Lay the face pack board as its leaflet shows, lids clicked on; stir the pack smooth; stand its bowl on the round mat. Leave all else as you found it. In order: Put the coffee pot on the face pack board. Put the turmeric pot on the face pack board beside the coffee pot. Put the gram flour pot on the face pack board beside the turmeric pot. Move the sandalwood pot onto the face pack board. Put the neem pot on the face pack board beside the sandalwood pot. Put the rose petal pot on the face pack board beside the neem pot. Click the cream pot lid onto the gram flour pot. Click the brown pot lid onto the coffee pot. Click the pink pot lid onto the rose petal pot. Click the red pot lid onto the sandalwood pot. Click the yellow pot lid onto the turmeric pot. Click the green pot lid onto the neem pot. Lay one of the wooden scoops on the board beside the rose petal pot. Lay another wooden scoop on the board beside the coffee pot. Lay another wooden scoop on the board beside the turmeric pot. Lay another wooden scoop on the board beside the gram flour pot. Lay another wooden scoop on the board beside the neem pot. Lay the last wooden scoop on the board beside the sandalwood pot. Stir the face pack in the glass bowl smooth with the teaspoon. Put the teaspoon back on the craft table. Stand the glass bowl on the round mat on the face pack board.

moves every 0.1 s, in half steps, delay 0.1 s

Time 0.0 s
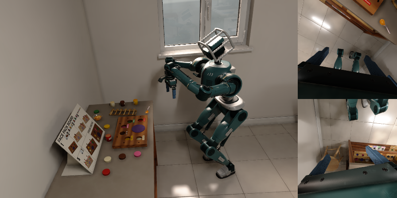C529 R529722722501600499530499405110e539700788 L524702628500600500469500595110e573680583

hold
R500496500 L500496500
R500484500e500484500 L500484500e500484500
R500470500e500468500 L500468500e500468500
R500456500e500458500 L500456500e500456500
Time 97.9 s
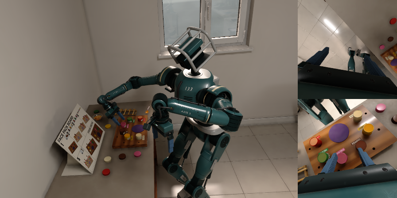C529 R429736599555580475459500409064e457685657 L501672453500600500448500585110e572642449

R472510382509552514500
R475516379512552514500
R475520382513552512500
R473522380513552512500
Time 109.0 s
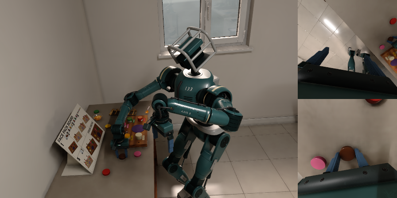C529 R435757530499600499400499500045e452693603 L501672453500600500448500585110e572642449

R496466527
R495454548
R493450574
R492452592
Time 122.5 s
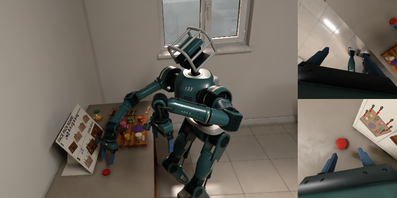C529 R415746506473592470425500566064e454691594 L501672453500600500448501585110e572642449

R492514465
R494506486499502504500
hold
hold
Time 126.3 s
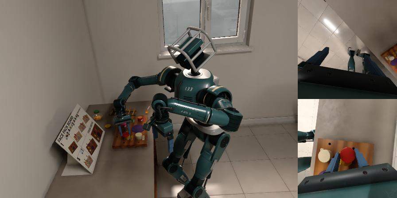C529 R442738566514589458406499465045e457684657 L501672453500600500448500585110e572642449

R547492616501446499500
R545496618501446499500
R545500618501446499500
R542504618501448499500
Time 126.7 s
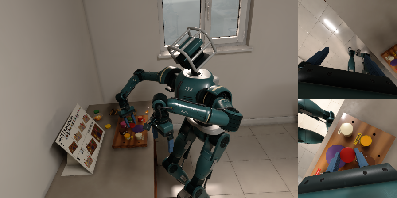C529 R451737590529590467426499433045e466677673 L501672453500600500448500585110e572642449

R542506618501448499500
R541506614501448499500
R536504610500450500500
R529510588499460499500
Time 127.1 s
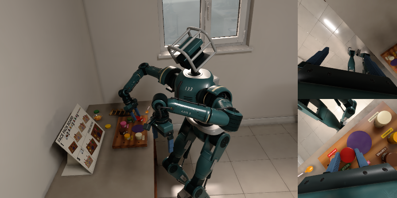C529 R459738614539590480455499411045e477668683 L501672453500600500448500585110e572642449

R523516560501472499500
R513520532501484499500
R506518514
R502510504500498500500
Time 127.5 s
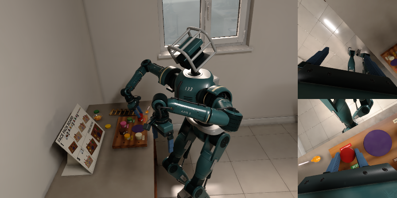C529 R463741625542590487472499404045e482663687 L501672453500600500448500585110e572642449

hold
R499500499
hold
hold
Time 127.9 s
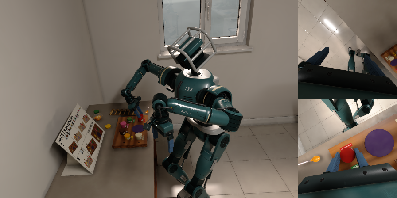C529 R463742626542590487472499404045e482663687 L501672453500600500448500585110e572642449

R497500497
R497502494501500501500
R496504496
R497508497
R499510499
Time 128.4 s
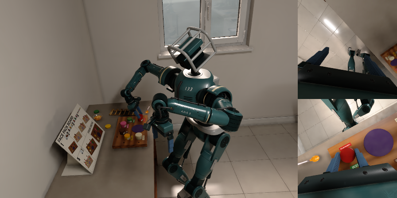C529 R463742625542590488472500404045e481664686 L501672453500600500448500585110e572642449

R500512500
R500512500
R501510499
hold
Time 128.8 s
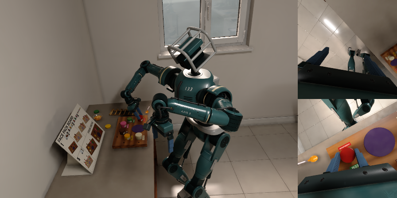C529 R462744625542590488472500404045e480665686 L501672453500600500448500585110e572642449

R501504501500500500519
hold
hold
hold
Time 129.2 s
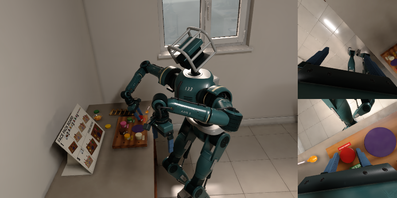C529 R463745625542590488472500404058e480665686 L501672453500600500448500585110e572642449

hold
hold
R499488499
R496476496
R483462486
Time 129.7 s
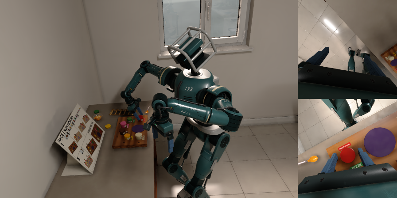C529 R462743625542590488472500404064e480665686 L501672453500600500448500585110e572642449

R467454474
R445460453
R429472438
R424486435e434546439
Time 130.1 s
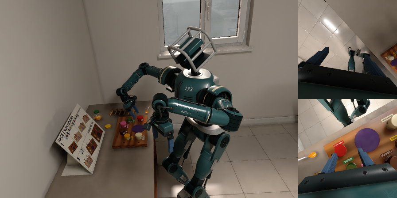C529 R454735618542590488472500404064e477668683 L501672453500600500448500585110e572642449

R429494441e442532442
R448498456e459520456
R468502472e477514472
R484502488e491506489
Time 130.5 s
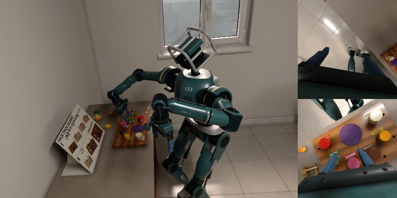C529 R441734607542590488472500404064e465676672 L501672453500600500448500585110e572643449

Re497506494
hold
hold
hold
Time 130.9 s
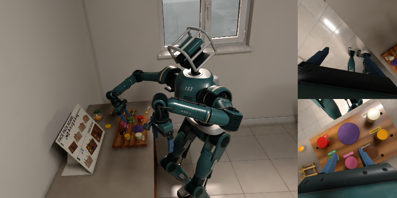C529 R440734606542590488472500404064e464677670 L501672453500600500448500585110e572642449

B498497500
B494491500
B490484500
B486477500
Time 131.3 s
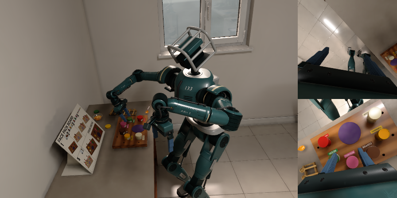C529 R440734608542590488472500404064e464677671 L502672455500600500448500585110e572642450

B482472499
B479468499
B477466499
B477464500
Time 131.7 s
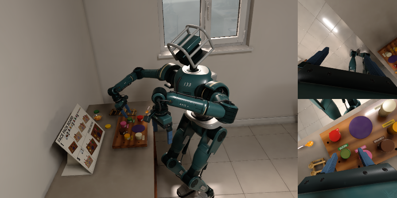C529 R441734623542590488472500404064e464677684 L502672470500600500448500586110e572642463

B477464500
B478465500
B478467499
B481471499
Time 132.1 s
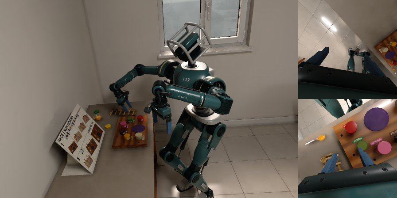C529 R441734641542590488472500404064e465677702 L502672488500600500448500586110e572642481

B484475500
B488481500
B492487500
B496494500
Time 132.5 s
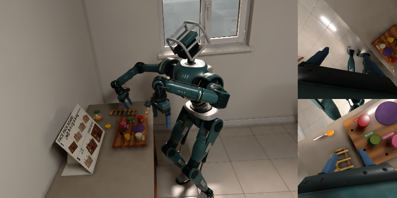C529 R442734652542590487472500404064e465677715 L502672499500600499448501586110e573642494

hold
hold
hold
hold
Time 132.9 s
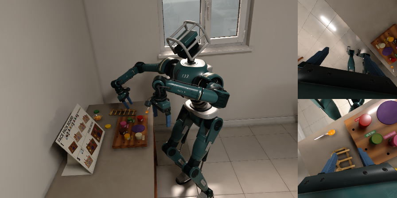C529 R442734653542590488472500404064e465677717 L502672500500600500448500586110e573642495

R493502493500506500500
R481502482500516503500
R461506468502530504500
R442512453502544507500
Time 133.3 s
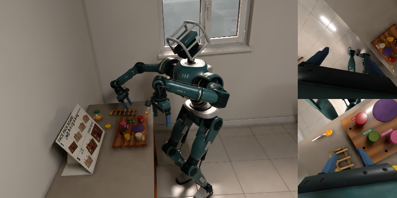C529 R439734651540590485465500406064e465677716 L502672500500600500448500586110e573642495

R424518441506558508500
R412522433507568510500
R408528429507574510500
R405532429507576510500
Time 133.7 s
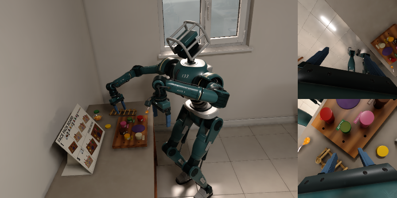C529 R423738638526593474429500429064e460681708 L502672500500600500448500586110e573642495

R406536430510576507500
R409534433510574507500
R422532442511566505500
R437528456510554504500
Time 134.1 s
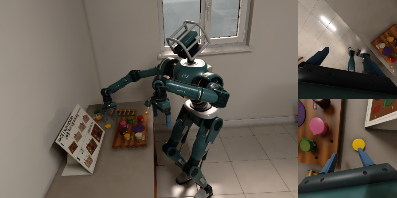C529 R405745624508596472403500475064e454686693 L502672500500600500448501586110e573642495

R457520470506538503500
R473514482503524503500
hold
R496502499501504501500
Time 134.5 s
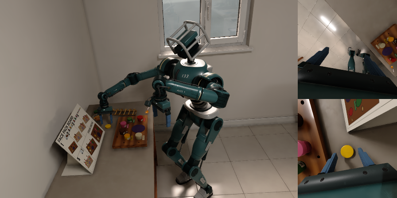C529 R397749618500597475400500499064e451687682 L502672500500600500448500586110e573642495

hold
hold
R503514500
R506528500
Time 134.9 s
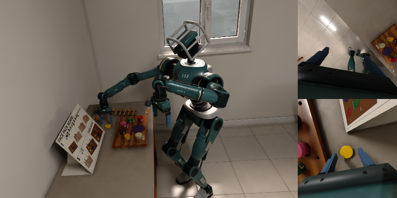C529 R397749618499597475400499500064e451687681 L502672500500600500448500586110e573642495

R507536498
R504532498
R503520500
hold
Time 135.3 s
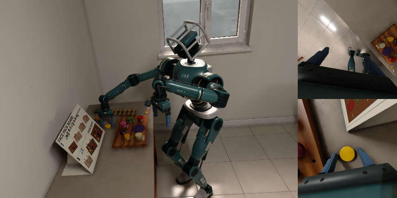C529 R398756618499597475400499500064e452690681 L502672500500600500448500586110e573642495

hold
R500500500500500500471
hold
hold
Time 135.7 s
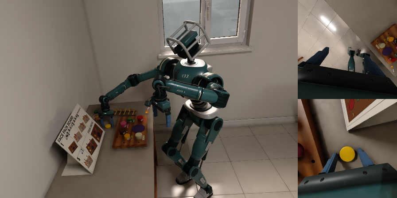C529 R398756618499597475400499500057e452690681 L502672500500600500448500586110e573642495

hold
hold
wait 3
R501492499
R506484494
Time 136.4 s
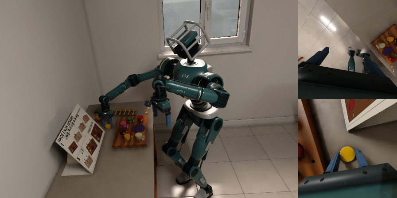C529 R398756618499597475400499500045e452690681 L502672500500600500448500586110e573642495

R515470484
R529460470
R544450451
R557448438
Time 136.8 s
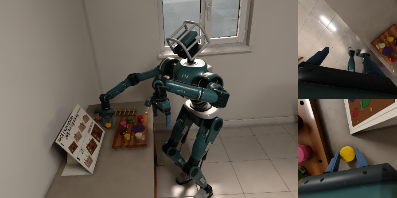C529 R401751614499597475400499500045e451688682 L502672500500600500448500586110e573642495

R566452428
R575458422
R577466422500502500500e491488466
R576470420
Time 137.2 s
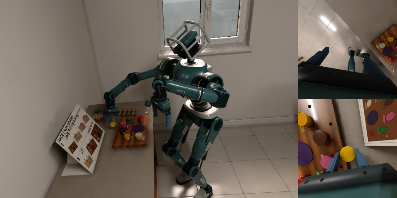C529 R414741600499597475400499500045e450686679 L502672500500600500448500586110e573642495

R574480416
R574490413
R570502418
R561510428
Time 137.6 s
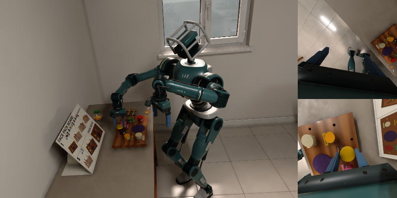C529 R430736583499597476400499501045e449685669 L502672500500600500448501586110e573642495

R547516445499502499500
R533522462
R519520480
R508516491
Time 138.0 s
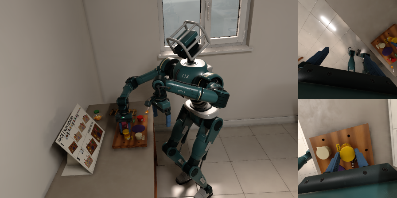C529 R440739571499597475400499502045e450688659 L502672500500600500448500586110e573642495

R501508499
hold
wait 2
R500500500501500501500
R500504500
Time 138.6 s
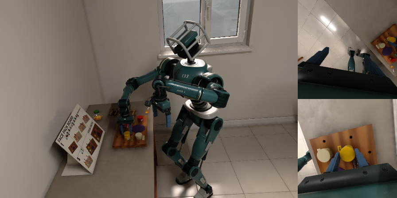C529 R441742570499597475400500502045e451689658 L502672500500600500448500586110e573642495

R501508499
R501510499
R501510501
R501510501
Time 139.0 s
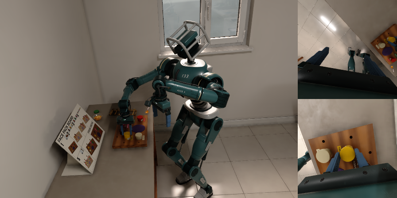C529 R441743570498597476400499502045e451689657 L502672500500600500448500586110e573642495

R501514501
R501516501
R501518501
R501512501
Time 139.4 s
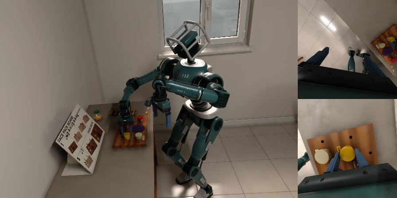C529 R441744570498597475400498502045e451690658 L502672500500600500448500586110e573642495

R501512501
R501512501500500500519
hold
hold
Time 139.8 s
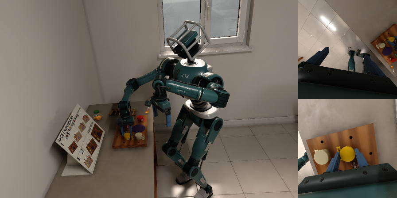C529 R441745570498597475400498502045e451690658 L503672500500600500448500586110e573642495

hold
R500498500
hold
hold
hold
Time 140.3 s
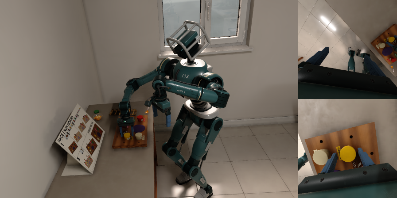C529 R442746570498597475400498502064e451691658 L502672500500600500448500586110e573642495

R500488500
R497476503
R489460512500506500500
R478454529500512500500
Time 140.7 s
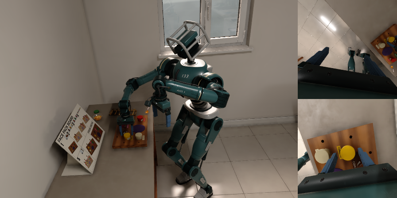C529 R441743570498597475400498502064e451690658 L502672500500600500448500586110e573642495

R460454550497522500500
R446464571496528499500
R434476584494534500500
R430484588496538502500
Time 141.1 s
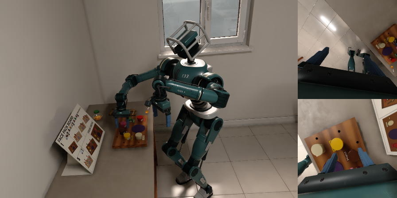C529 R432734582494596474402499519064e449686668 L502672500500600500448500586110e573642495

R429490592496538502500
R429490595496538502500
R427496596494538503500
R429502595494540503500
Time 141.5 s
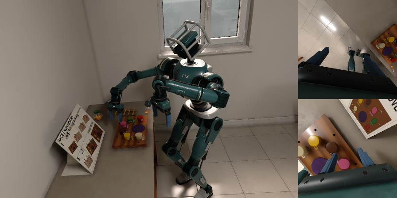C529 R417732601485595473411499545064e450684684 L502672500500600500448500586110e573642495

R429510595497540503500
R430512594497538503500
R431512592496538504500
R430510594496538504500
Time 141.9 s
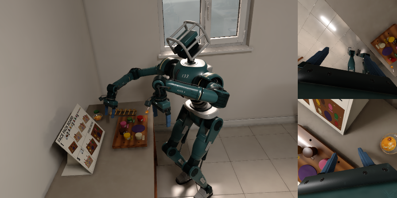C529 R403734620476594476427499568064e454683696 L502672500500600500448500586110e573642495

R430510594496538504500
R430512596496538504500
R431516598499540504500
R430518599499540504500
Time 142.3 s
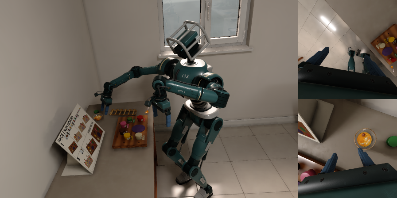C529 R388736640467593481448500585064e458682704 L502672500500600500448500586110e573642495

R430524596497538506500
R430530596499538507500
R431532592500540506500
R433532588500538506500
